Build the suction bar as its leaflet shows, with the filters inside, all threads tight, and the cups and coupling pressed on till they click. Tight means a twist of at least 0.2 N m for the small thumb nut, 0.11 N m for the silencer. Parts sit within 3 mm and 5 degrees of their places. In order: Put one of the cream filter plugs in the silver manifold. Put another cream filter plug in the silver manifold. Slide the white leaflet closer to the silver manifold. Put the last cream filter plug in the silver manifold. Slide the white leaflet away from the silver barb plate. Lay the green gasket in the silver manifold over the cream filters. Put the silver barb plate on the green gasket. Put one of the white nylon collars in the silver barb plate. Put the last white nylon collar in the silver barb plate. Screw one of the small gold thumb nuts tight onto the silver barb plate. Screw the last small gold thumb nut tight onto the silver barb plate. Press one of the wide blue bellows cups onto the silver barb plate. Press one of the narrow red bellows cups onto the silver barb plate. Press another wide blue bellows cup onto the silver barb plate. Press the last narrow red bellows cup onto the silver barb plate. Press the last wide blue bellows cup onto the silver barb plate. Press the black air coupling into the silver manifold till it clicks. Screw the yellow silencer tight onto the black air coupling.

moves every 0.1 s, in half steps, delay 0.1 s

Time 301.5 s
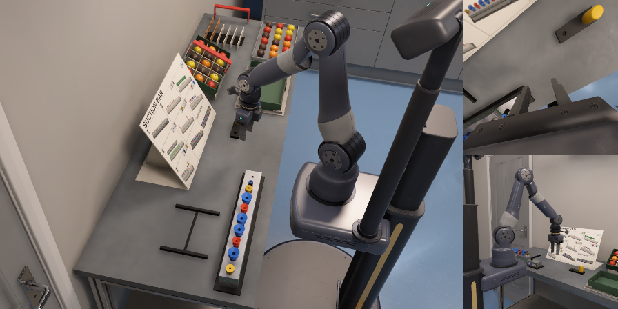C545 R524777557500600499539501592045e568654521

R490508611502430500500
R492510611502430500500
R491514607502432500500
R491522607502432500500
R492528588502440500500
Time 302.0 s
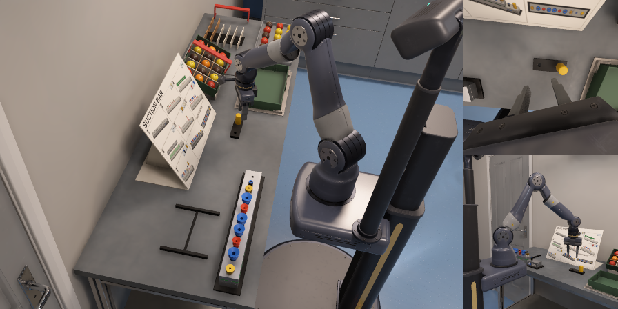C545 R521780587500600499475501597045e562662539

R494532564502454502500
R496526535502470502500
R498514512502484500500
R500506502
hold
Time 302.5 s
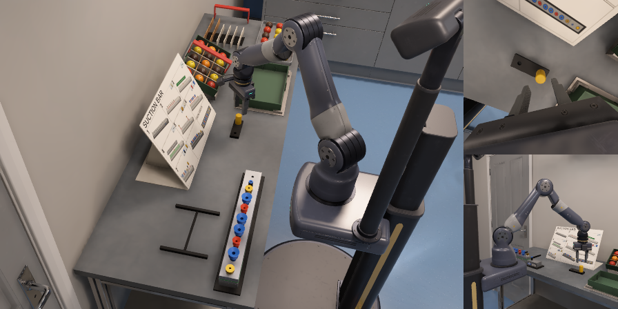C545 R520786599500600500446501584045e558670550

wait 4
R502498498
hold
hold
hold
R497518496500498502500
R493536495
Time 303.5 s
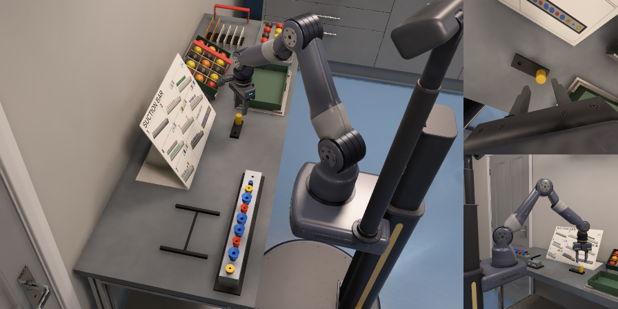C545 R520786599500600500446500584045e558670549

R495540497
R498532498
R502526500
R502522500
R502514498
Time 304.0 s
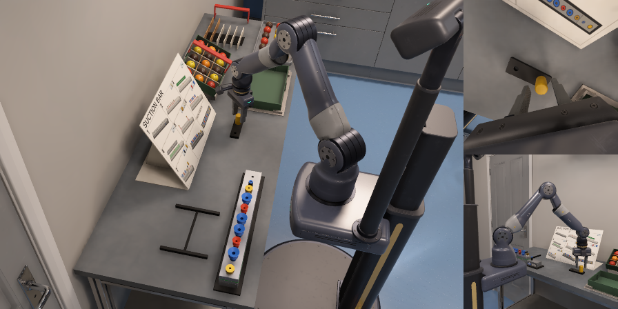C545 R519796598499600500445500584045e555675553

R500508498
hold
hold
hold
R502498500500500500470
hold
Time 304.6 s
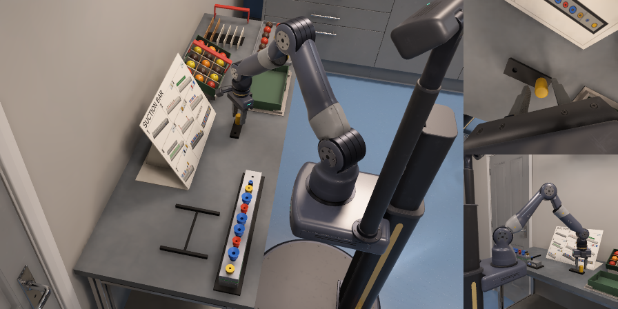C545 R519798598499600500445500584045e554676554

hold
hold
hold
hold
R500492498
R502482498500498500500
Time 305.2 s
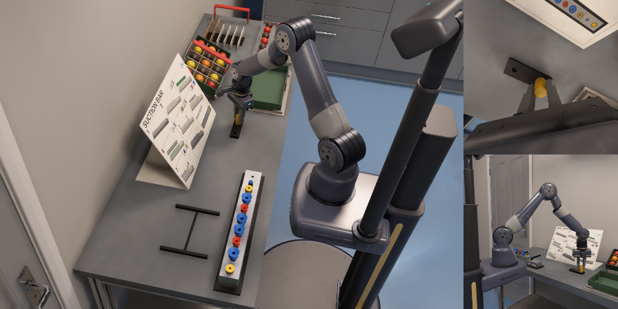C545 R519798598499600500445500584023e554676554

R504468487500488500500
R507458466500470500500
R510454438500454500500
R517458414500442498500
R520464399500436498500
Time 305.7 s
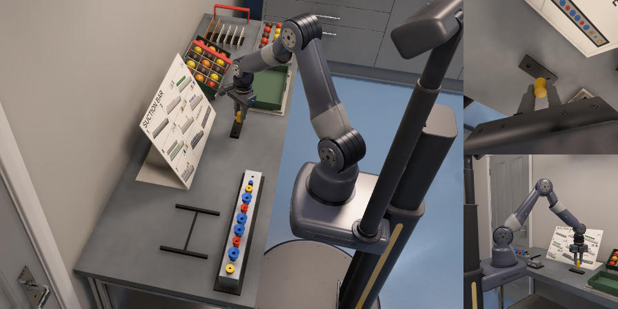C545 R520789591499600500429500570023e557669546

R520470396500434500500
R520476396498434500500
R520482396498434500500
R519486394498434500500
R519488394500434500500
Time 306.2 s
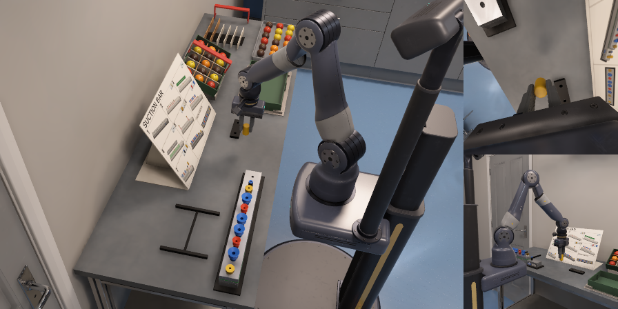C545 R525782563500600500401500515023e565657528

R519490394500436498500
R519494394498436498500
R519500394498434500500
R519506392498434500500
R515514406498442500500
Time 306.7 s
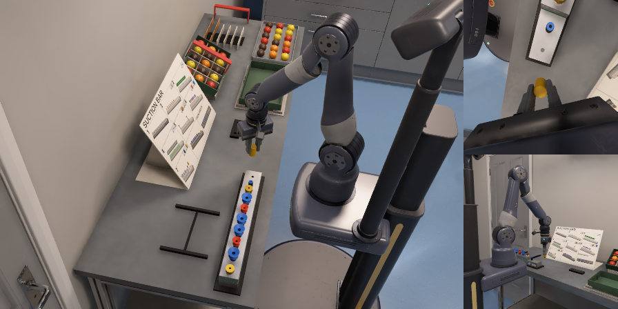C545 R531780534500600500411500454023e573651512

R510522436498456500500
R506524463498472500500
R504516485498486500500
R500506498498494500500
R500502500
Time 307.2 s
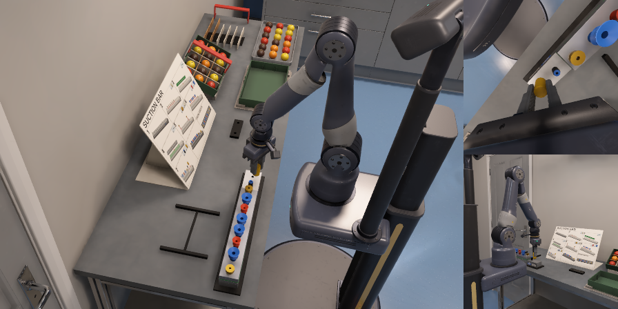C545 R533784518500600500433500426023e572651508

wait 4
R500500502
hold
R500500502
R500500502
hold
hold
hold
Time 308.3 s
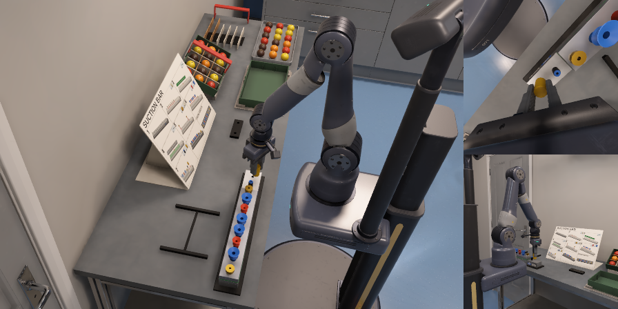C545 R533785518500600499434500425023e571651508

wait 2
R493502507
R486508514
R488514512
R495518507
R500520502
R502518500
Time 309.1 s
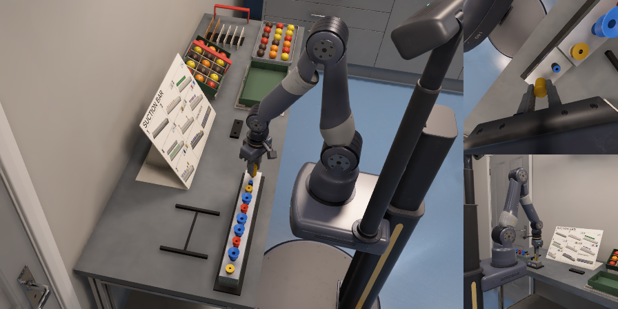C545 R531788520500600499434500425023e566653510

R502510500
hold
hold
R500502502500544500500
R500504502500588500500
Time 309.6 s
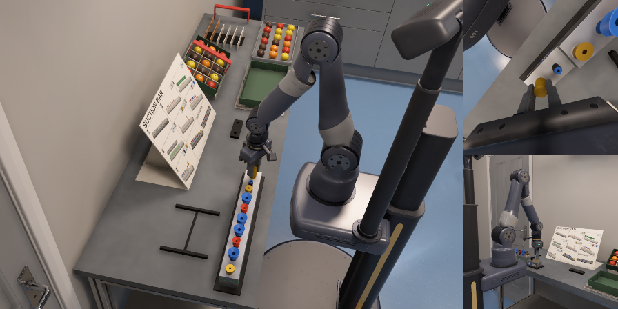C545 R531790520500600499434500425023e564654511

R500504500500606500500
R500504500500608500500
R500504500500608500500
R500504502500608500500
R500504502500608500500
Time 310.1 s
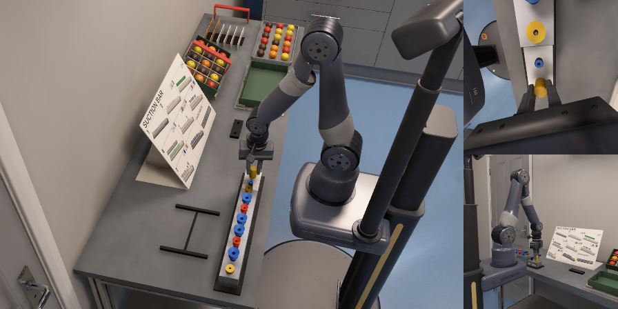C545 R531790520500600499400500507023e564654511

R500504502500606500500
R500504502500606502500
R500504502500608502500
R500504502498608500500
R500504502498608500500
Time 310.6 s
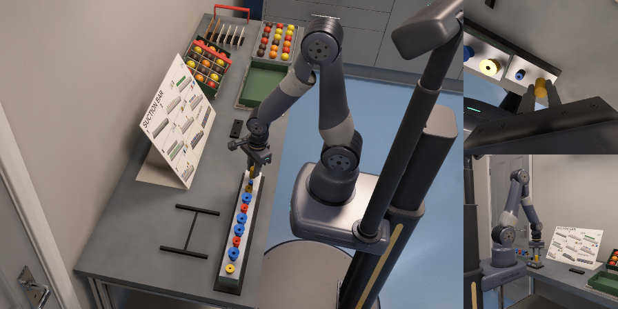C545 R531790520500600500452500588023e564654511

R500504502500606502500
R500504502500606502500
R500504502498606500500
R500504502500606502500
R500504502500606502500
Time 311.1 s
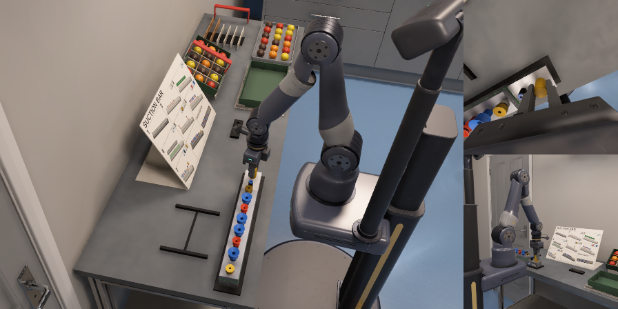C545 R531790520500600500549500587023e564654511

R500504502498608500500
R500504502498608502500
R500504502500608502500
R500504502500606500500
R500504502498606502500
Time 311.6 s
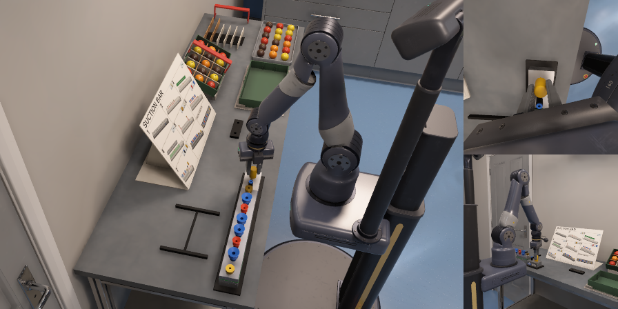C545 R531790520500600501600500506023e564654511

R500504502500608502500
R500504502500608500500
R500504502498606502500
R500504502500606502500
R500504502500608500500
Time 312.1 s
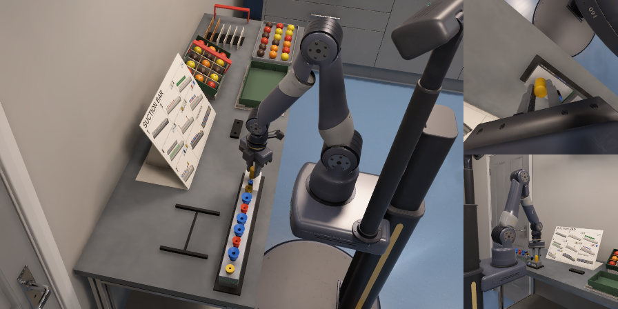C545 R531790520500600500559500420023e563654511

R500504502500602500500
R500504502500564502500
hold
R500504502500504500500
hold
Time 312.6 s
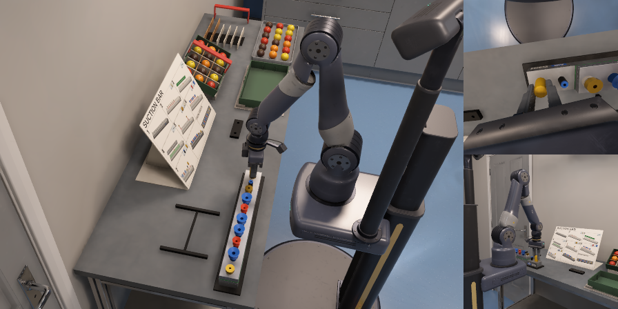C545 R531790520501600500496500400023e563654511

hold
R500504502500502500514
R500504502500502500511
hold
hold
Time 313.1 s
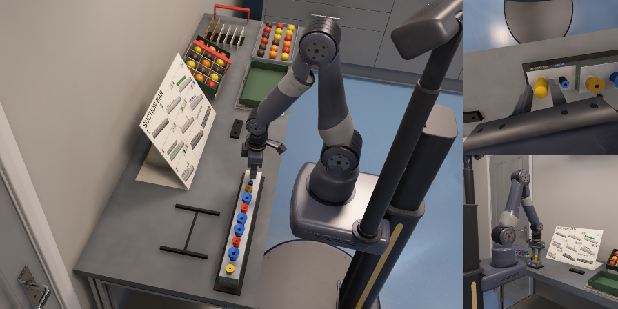C545 R531791521501600500495500400034e563654511

R502498500500492500500
R502498500500456500500
R500500500500420500500
R500500500500402500500
R500500500500398500500
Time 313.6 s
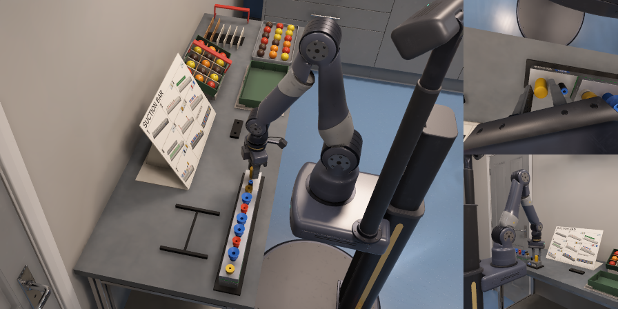C545 R531791521501600500535500406034e563654511

R502498502500398500500
R502500502500398500500
R500500500500398500500
R500500500500398500500
R500498500500398500500
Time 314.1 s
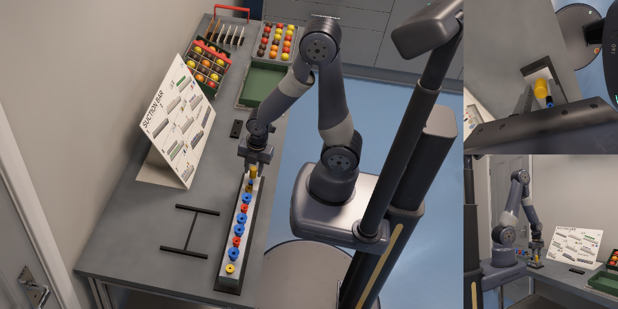C545 R531791521500600500597500476034e563654511

R500498502500398500500
R500500502500400500500
R502500500500400500500
R502500500500398500500
R500500500500398500500
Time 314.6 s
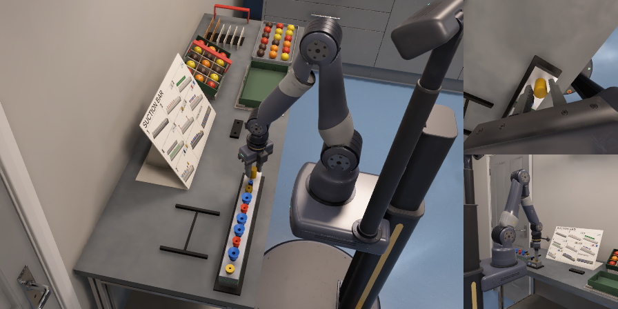C545 R531790521500600500575500566034e563654511

R500500500500400500500
R500498500500400500500
R500498502500400500500
R500500502500398500500
R502500500502398500500
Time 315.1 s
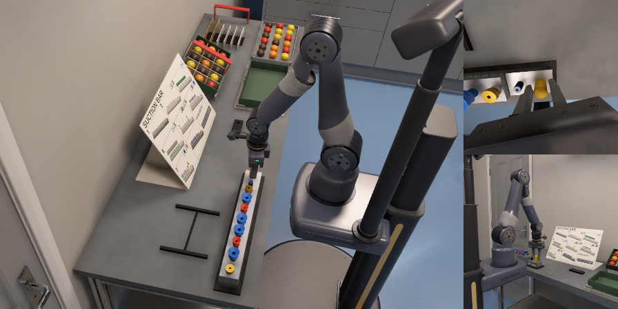C545 R531790521500600499489501599034e563654511

R502500500502398500500
R502500500500398500500
R500500502500398500500
R500498502500400500500
R500498500500398500500
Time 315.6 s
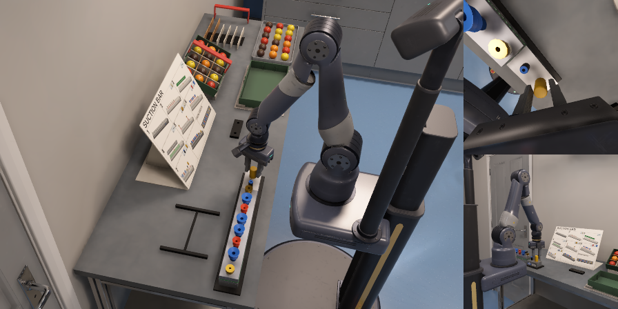C545 R531790521500600500412500547034e563654511

R502500500500398500500
R502500500500398500500
R500500502500400500500
R500498502500400502500
R502498500500398502500
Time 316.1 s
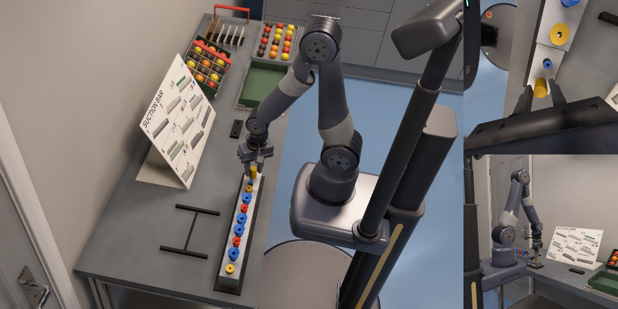C545 R531790521500600499411500455034e563654511

R502500500500406500500
R500500500500442500500
R500500502500480500500
hold
hold
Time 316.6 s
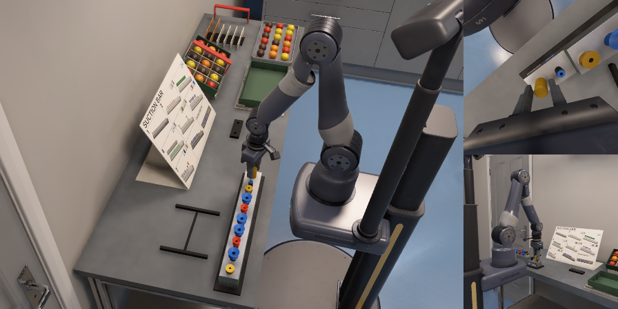C545 R531790521500600499448500415034e563654511

R500498500500500500480
hold
hold
hold
R502500502500508500500
R502500502500544500500
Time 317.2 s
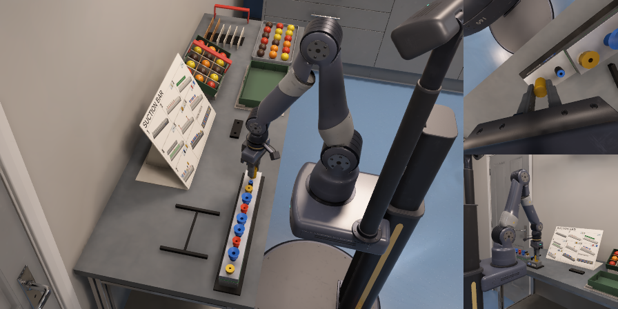C545 R531790520500600499448500415023e563654511

R502500502500582500500
R502500500500598500500
R502500500500600500500
R502500500500602500500
R502500500500602500500
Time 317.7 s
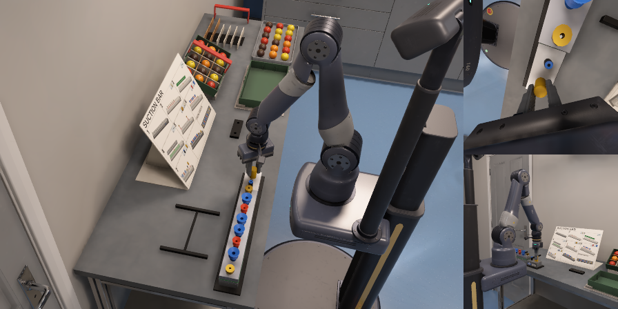C545 R531790521500600500405500469023e563654511

R500500500498600500500
R500500500498602500500
R500500500500602500500
R500500500500602500500
R500500500498602502500
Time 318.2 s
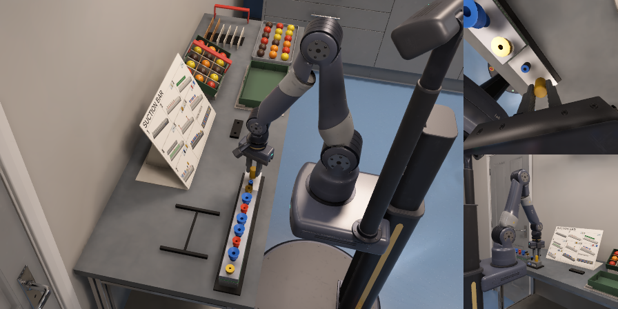C545 R531790520500600500420500560023e563654511

R500502500498600502500
R500502500500600500500
R500502500500602500500
R500502500498604502500
R500502500498602502500
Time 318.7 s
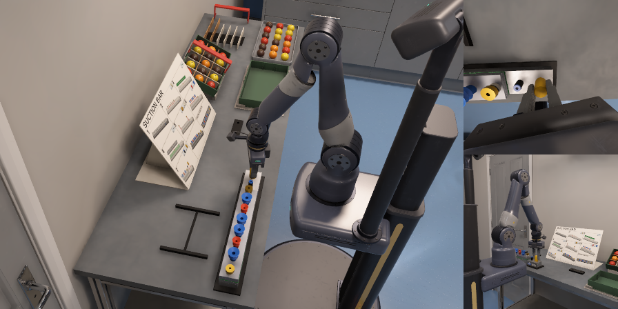C545 R531790520500600500504500600023e563654511

R500502500500602500500
R500502500500602500500
R500502502498602502500
R500502502498602502500
R500502502500602500500
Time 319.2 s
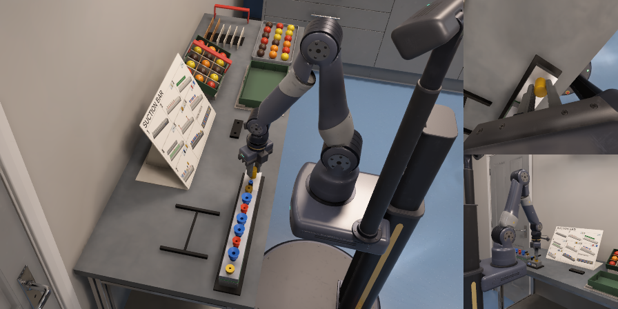C545 R531790520500600500584500554023e563654511

R500502502500602500500
R500502502500600502500
R500502502500602502500
R500502502500602500500
R500502502500600502500
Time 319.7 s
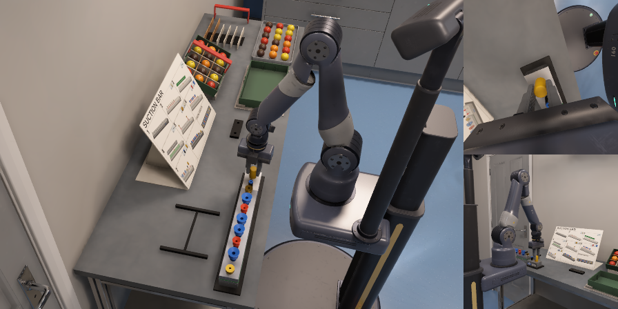C545 R531790520501600500592500461023e563654511

R500502502500602502500
R500502502500602500500
R500502502500602502500
R500502502500594502500
R500502502500560500500
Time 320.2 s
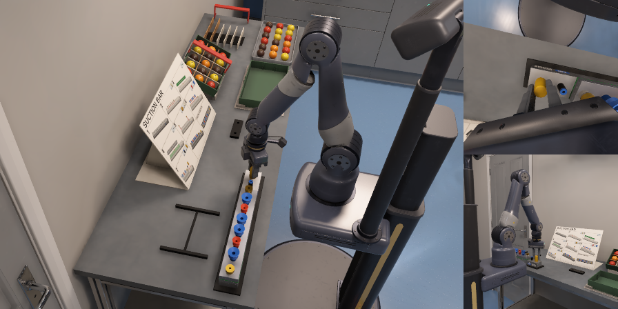C545 R531790520501600500521500402023e563654511

hold
hold
R500502502500500502500
hold
hold
R500502502500498502515
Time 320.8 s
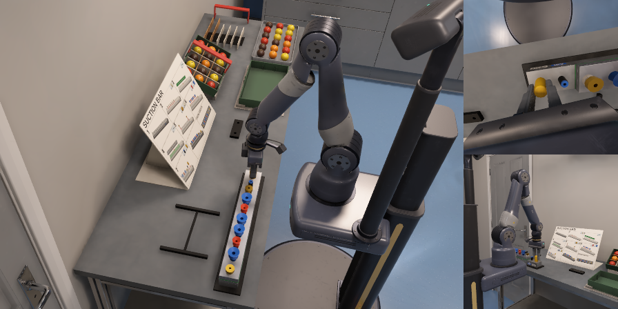C545 R531790520501600500494500400023e563654511

R500502502500498500511
hold
hold
R502498500500492502500
R502498500500458502500
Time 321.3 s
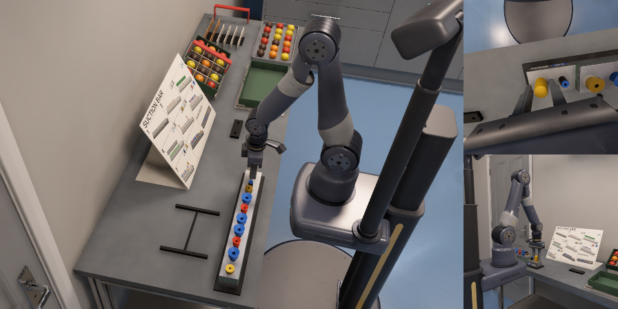C545 R531791521501600500495500400034e562654511

R500500500500420500500
R500500500500400500500
R500500502500398500500
R502500502500400500500
R500500500500398500500
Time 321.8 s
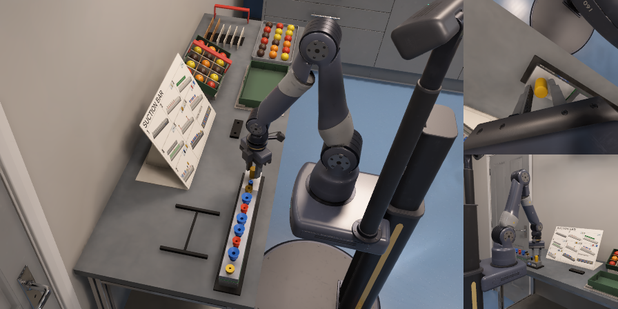C545 R531791521500600500567500426034e563654511

R500498500500398500500
R500498500500398500500
R502500502500400500500
R502500502500400500500
R500500500500400500500
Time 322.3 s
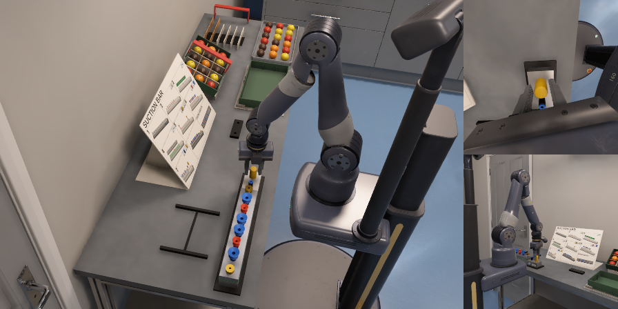C545 R531791521500600500599500513034e563654511

R500500500502398500500
R500500500502398502500
R502500500500398500500
R500500502500398500500
R500500502500398500500
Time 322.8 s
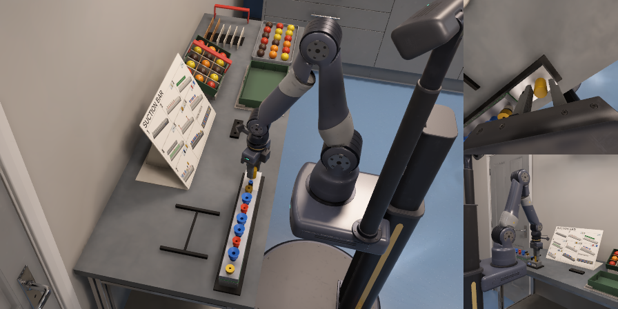C545 R531791521500600500545500589034e563654511

R500498500500400500500
R500498500500400500500
R500500500500398500500
R502500500502398500500
R502500502502398500500
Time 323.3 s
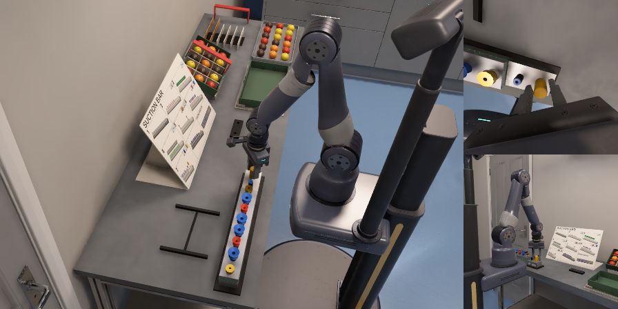C545 R531791520500600499453500588034e563654512

R502500502500398500500
R500500500500398500500
R500498500500398500500
R500498500500398500500
R502500502500398500500
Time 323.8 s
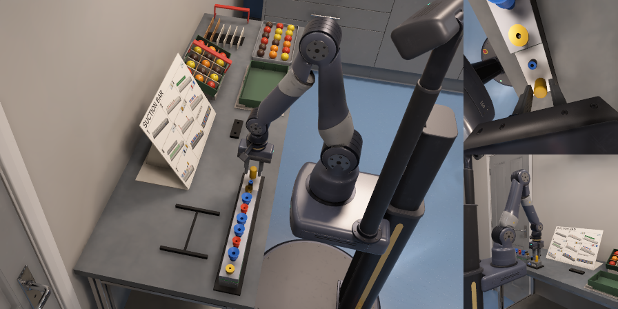C545 R531790520500600499401500512034e563654511

R502500502500398500500
R502500500500398500500
R500500500500400502500
R500500500500406502500
R502498502502442500500
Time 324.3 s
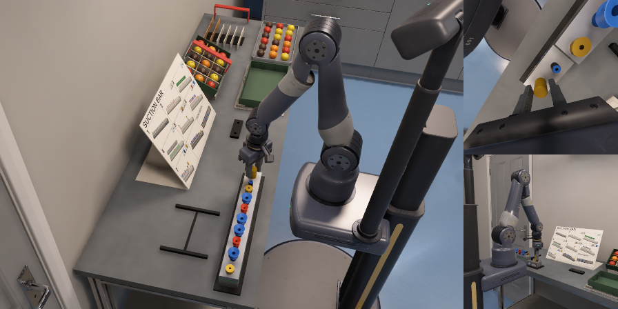C545 R531791521500600499433499426034e563654512

R502498502502478500500
R500500500
hold
R500500500498502500480
hold
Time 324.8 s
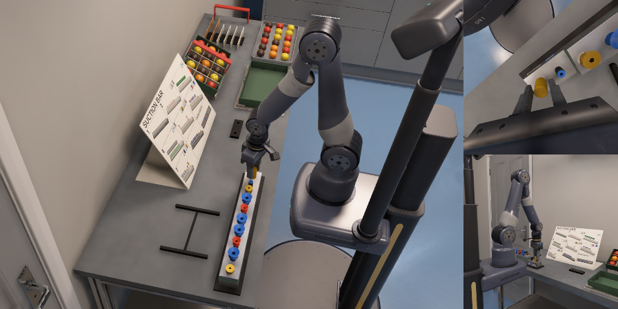C545 R531791521500600500447500415034e563654511

R502500500500500500500
hold
R502500502500508500500
R502500502500546500500
R502500500500586500500
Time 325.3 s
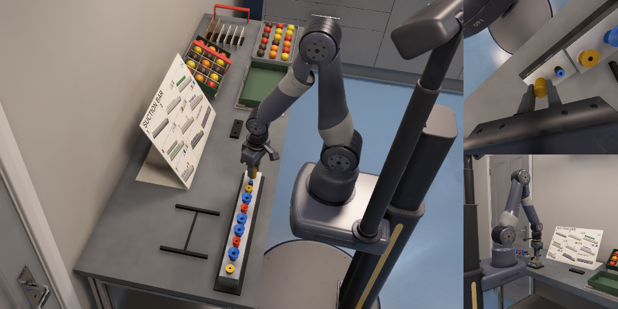C545 R531791520500600499441500419023e563654511

R502500500500604500500
R502500500500608500500
R502500500498608500500
R502500500498610500500
R502500500498610500500
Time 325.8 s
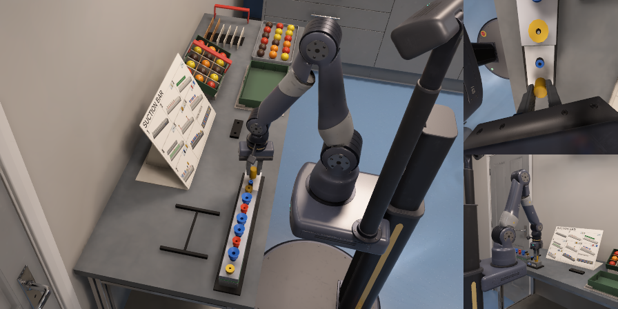C545 R531791521500600500400500504023e563654511

R500500500498610500500
R500500500498608500500
R500500498498610500500
R500500498498608500500
R500500500498608502500
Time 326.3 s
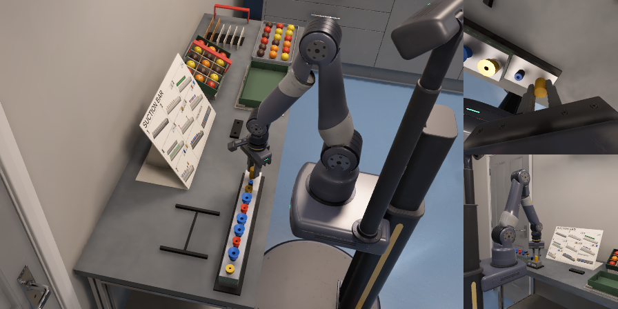C545 R531791521500600500452500588023e563654511

R500500500498610502500
R498500500498608502500
R498500500498608502500
R498500500498610502500
R498500500498608502500
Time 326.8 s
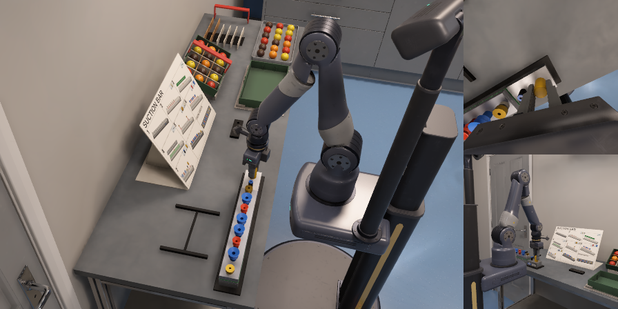C545 R531791520500600500551500586023e563654511

R498500500500608502500
R498500500500608502500
R498500502498610502500
R498500502500610502500
R498500502500608502500
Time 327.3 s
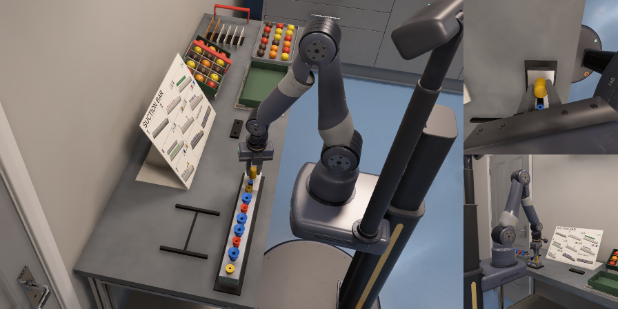C545 R531791520501600500600499501023e562654511

R500500502500608502500
R500500502500608502500
R500500502500608502500
R500500502500610502500
R500500502500610502500
